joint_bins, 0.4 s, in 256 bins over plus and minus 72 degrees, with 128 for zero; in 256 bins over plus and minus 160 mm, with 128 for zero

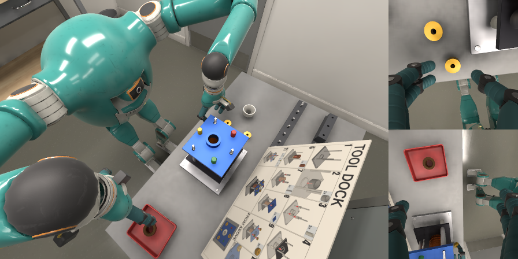R joints 140 80 -85 97 123 -107 -128, 458 -251 226, -16 1 -99, -99 1 16, 126, tips 0 -75 146, 12 74 146, -12 74 147. L joints 123 68 -83 122 -79 82 -22, 429 131 54, 0 0 -100, -20 -98 0, 52, tips 0 35 145, 12 -34 147, -12 -34 146. Torso joints 364. Base. Camera 626 -185 634, -32 34 -88, 79 61 -6

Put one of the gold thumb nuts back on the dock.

128 128 128 128 128 128 128 255 128 128 128 128 128 128 128 128 128 127 128 127 128 126 127 129 89 128 124 128 128 132 128 128 131 128 128 128 128 128
